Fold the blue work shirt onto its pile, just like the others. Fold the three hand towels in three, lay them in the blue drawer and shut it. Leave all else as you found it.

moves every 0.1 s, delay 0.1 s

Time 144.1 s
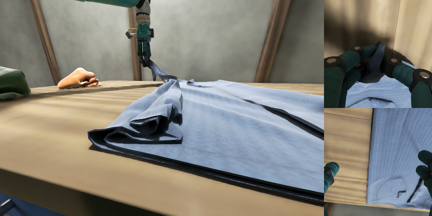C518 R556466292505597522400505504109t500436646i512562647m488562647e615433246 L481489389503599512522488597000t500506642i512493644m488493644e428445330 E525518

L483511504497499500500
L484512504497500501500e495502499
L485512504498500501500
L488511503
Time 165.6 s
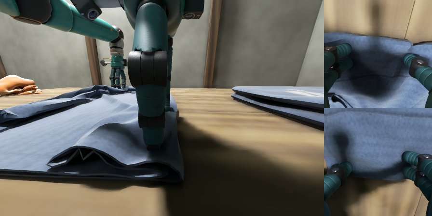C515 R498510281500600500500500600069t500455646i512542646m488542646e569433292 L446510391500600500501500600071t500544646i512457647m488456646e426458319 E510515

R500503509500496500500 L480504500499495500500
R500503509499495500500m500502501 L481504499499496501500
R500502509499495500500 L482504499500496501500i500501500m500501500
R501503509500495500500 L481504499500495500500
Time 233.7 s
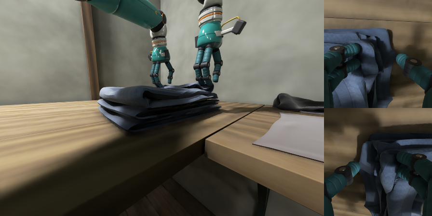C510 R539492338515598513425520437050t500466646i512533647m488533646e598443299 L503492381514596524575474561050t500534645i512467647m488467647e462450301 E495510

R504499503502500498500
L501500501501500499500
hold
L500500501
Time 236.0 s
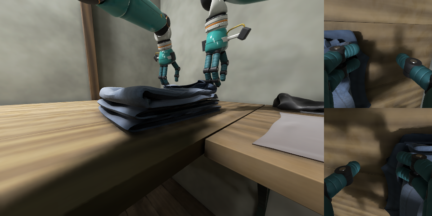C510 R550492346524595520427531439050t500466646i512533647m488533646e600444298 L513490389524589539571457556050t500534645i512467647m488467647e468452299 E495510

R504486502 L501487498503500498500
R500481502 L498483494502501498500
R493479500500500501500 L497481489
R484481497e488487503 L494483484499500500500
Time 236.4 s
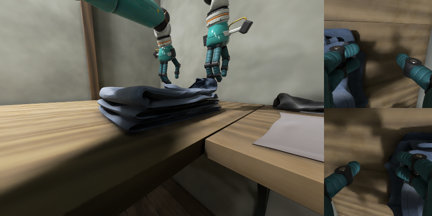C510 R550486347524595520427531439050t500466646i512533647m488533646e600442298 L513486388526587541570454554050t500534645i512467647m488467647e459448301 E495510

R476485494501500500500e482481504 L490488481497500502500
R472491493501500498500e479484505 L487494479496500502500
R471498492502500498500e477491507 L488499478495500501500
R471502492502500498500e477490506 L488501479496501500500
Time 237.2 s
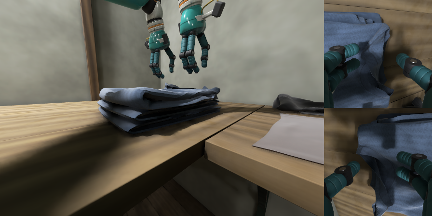C510 R529481341528593524429537440050t500466646i512533647m488533646e583431302 L504482371524591534571460557050t500534645i512467647m488467647e435441301 E495510

hold
L500500499
hold
hold
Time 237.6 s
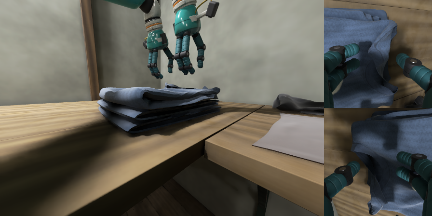C510 R526482340529593525429538441050t500466646i512533647m488533646e580431303 L503482368524591533572460557050t500534645i512467647m488467647e433441300 E495510

L501502500
L502506498
L503511496
L503513496
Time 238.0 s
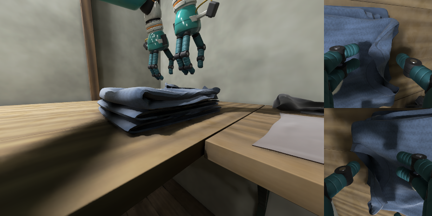C510 R526482340529593525429538441050t500466646i512533647m488533646e580431303 L503484368524591533572460558050t500534645i512467647m488467647e433441301 E495510

L504514500
L506514503
L508512506500501499500
L510507508501501498500
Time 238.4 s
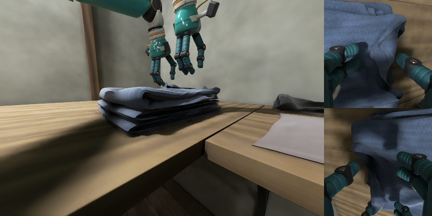C510 R526482340529593524429538441050t500466646i512533647m488533646e580431303 L506490368524591533572460557050t500534645i512467647m488467647e433444301 E495510

L511502509502500497500
L511500509503500496500
L512498510502501496500
L511497511
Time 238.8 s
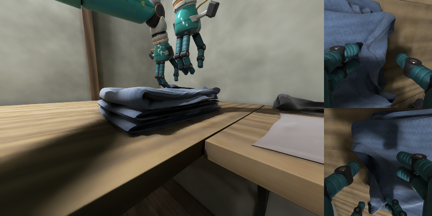C510 R526482340529593525429538441050t500466646i512533647m488533646e580431303 L510491372529589535570455556050t500534645i512467647m488467647e437446303 E495510

L511495510501500499500
L511492510
L511492510
L512495510502500499500
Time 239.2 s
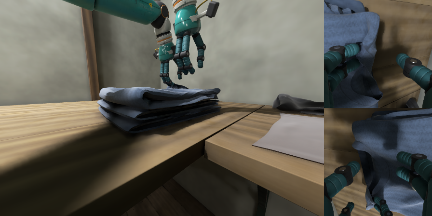C510 R526482340529593524429538441050t500466646i512533647m488533646e580431303 L515488377531588536569454555050t500534645i512467647m488467647e445447303 E495510

L512497510504499499500
L512498510505499498500
L512499510505499498500
L512499510506500498500
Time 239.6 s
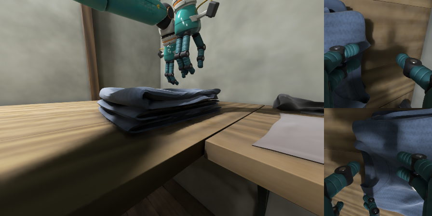C510 R526482340529593525429538441050t500466646i512533647m488533646e580431303 L521487381532586540568449553050t500534645i512467647m488467647e452448302 E495510

L511499508505500498500
L507500506503499499500
L504501504502500499500
hold
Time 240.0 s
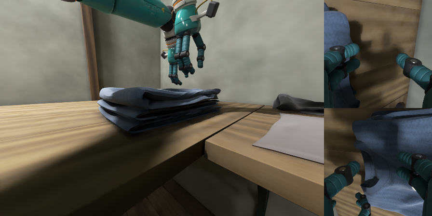C510 R526482340529593524429538441050t500466646i512533647m488533646e580431303 L525487384534582546567445550050t500534645i512467647m488467647e456449302 E495510

L500500500
hold
hold
R500498500 L500497500
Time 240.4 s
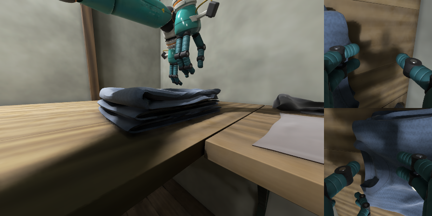C510 R526482340529593525429538441050t500466646i512533647m488533646e580431303 L525487385534582546567444550050t500534645i512467647m488467647e456450302 E495510

R499492500e501504504 L499492500e501491498
R499485499e501503506 L500485499501500500500e502485497
R500481499e500497504 L500479499e503481497
R500476500501500500500e499493502 L500476499e507481495
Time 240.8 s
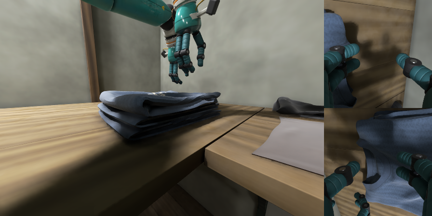C510 R526481340529593525429538441050t500466646i512533647m488533646e580436303 L525486384534582547567444549050t500534645i512467647m488467647e457450301 E495510

R500477500e499491501 L500476500e508482495
R500478500e499488500 L501477500e508482495
R500477500e498484499 L500477500e508479494
R500477499e499483498 L500477500501499501500e508478493
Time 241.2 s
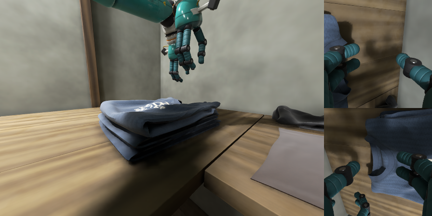C510 R526479339528592525429538441050t500466646i512533647m488533646e580440303 L525483383534581547566444549050t500534645i512467647m488467647e460450297 E495510

R500476499e499482497 L500476499e511478492
R500476500501500500500e499480495 L500475500500500500500e515479489
R500481500e499482496 L500478500e515482489
R500485499e499487497 L500480499501500500500e510484491
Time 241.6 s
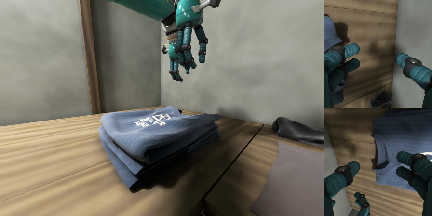C510 R526478337528592526429539441050t500466646i512533647m488533646e579442300 L525483381534581548566444549050t500534645i512467647m488467647e465450292 E495510

R500483499e499486496 L500469497503500500500e506477490
R500471497502500500500e499475491 L501448493506500501500e504464486
R500455493505500501500e501463484 L501434489507500501500e502456482
R501449489507500501500e502460482 L501435487507500501500e502458481
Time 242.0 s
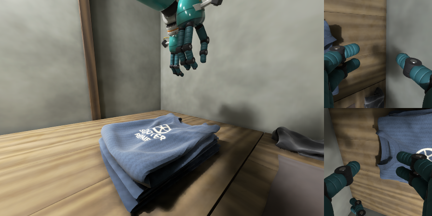C510 R526478335528592528429540442050t500466646i512533647m488533646e578445296 L526475378533578553567441545050t500534645i512467647m488467647e468450286 E495510

R502449487508500501500e502462480 L501439486508500501500e499461482
R502442484509500501500e503456475 L502429482509500501500e498455477
R501441482510500501500e502454471 L501427479509500500500e501454473
R501456483508500500500e502462472 L501444481507500500500e513468471
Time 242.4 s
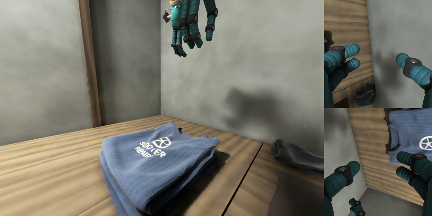C510 R527464328527588540428546448050t500466646i512533647m488533646e579438285 L526455370533571562568436537050t500534645i512467647m488467647e468442276 E495510

R501475489504500500500e501477481 L501469488505500500500e513483480
Re500495495 Le504496494
Le500501502
R499500502 Le500500503
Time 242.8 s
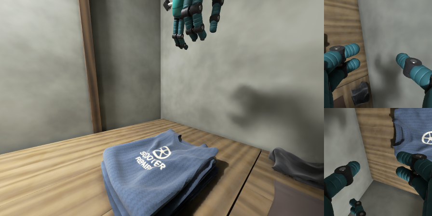C510 R527463324527586544428548450050t500466646i512533647m488533646e580435277 L526453366533568566568435534050t500534645i512467647m488467647e472440268 E495510

L501491499501500500500e500496500
hold
E494502
E472508
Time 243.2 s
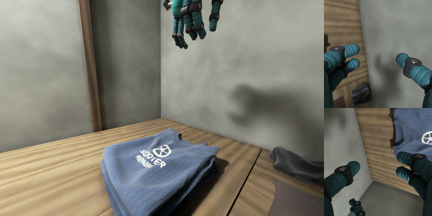C510 R527462324527585545428549450050t500466646i512533647m488533646e580435279 L526451366532568566568435534050t500534645i512467647m488467647e472440269 E495510

E440516
E406524
E383530
E375532
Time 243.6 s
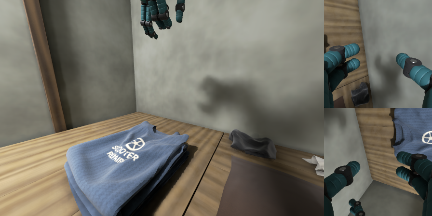C514 R499460328514585550444549433050t500466646i512533647m488533646e563433298 L487449368513568573556434551050t500534645i512467647m488467647e461438259 E479514

E384530
E409524
E444515
hold
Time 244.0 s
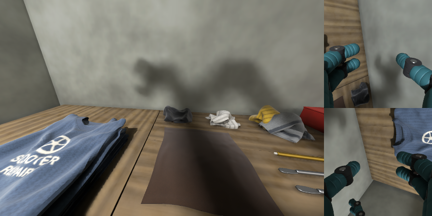C521 R456457318491585551478549415050t500466646i512533647m488533646e526430318 L428446350481568571529434570050t500534645i512467647m488467647e451435240 E454521

hold
hold
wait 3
E501499
E513498
